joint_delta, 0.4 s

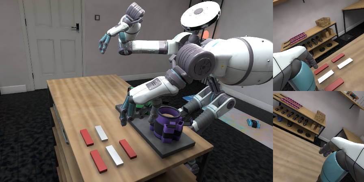R joints 118 21 -52 108 52 -115 64, 732 19 259, 0 0 -100, 100 0 0, 119, tips 21 -13 152, 30 130 154, 6 130 155. L joints -2 106 37 86 109 -49 8, 781 598 154, 2 -19 -98, -100 -2 -2, 49, tips 21 -11 153, 21 -106 155, 9 -54 93. Torso joints 279. Camera 980 1054 463, -34 -86 -39, -94 33 10

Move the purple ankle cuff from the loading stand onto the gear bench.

L562457501563460439470524t500518500i500483500m500500500
